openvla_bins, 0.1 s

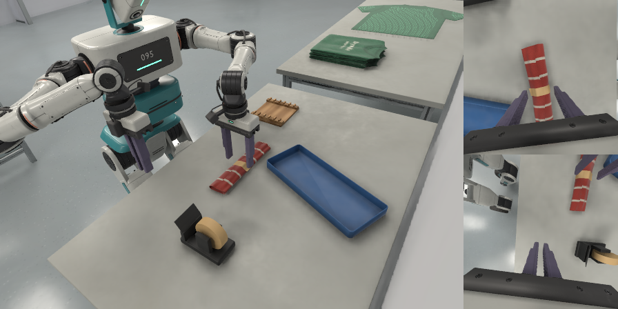R -235 31 833, 15 80 58, 78 27 -57, 12. L 24 12 959, 8 77 63, -79 -34 51, 70. Base. Camera 659, -8 -77 -63

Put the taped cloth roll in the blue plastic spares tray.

127 128 128 128 128 128 25 128 126 130 128 127 127 139 129 128 126
